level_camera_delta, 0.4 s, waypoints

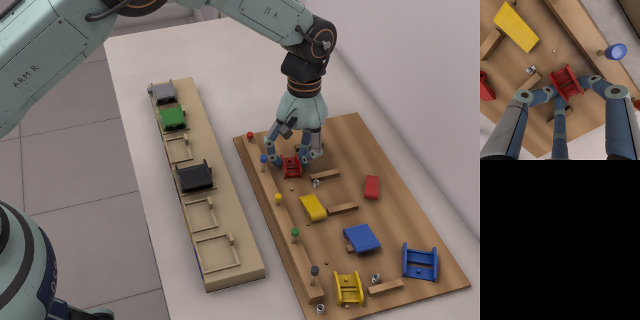R 115 767 730, 1 98 -18, -58 15 80, 26, tips 0 -12 147, 35 20 147, -10 6 147. Base. Camera 794, 0 73 69, 100 0 0

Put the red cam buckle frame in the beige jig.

R500494500501500499485t500501499i495498499m502499499 B500500500
